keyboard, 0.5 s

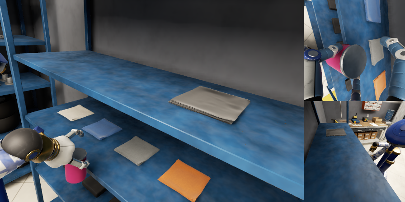R -225 438 508, 11 68 73, 91 -36 20, 87, tips 0 -37 147, 57 34 147, -39 31 149. Camera 1424, 4 39 92, 100 -10 0

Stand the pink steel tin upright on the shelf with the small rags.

> d20 f5 w116 x15
